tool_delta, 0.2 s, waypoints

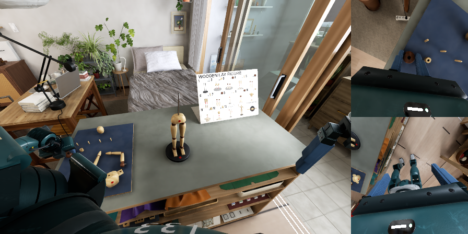R 268 207 99, 0 100 0, 85 0 -52, 110. L -516 543 406, -22 90 37, 87 0 50, 32. Base. Head 31 38. Camera 571, 0 62 78, 100 0 0

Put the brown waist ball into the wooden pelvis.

L504501490500500500493 B500500500 E498500
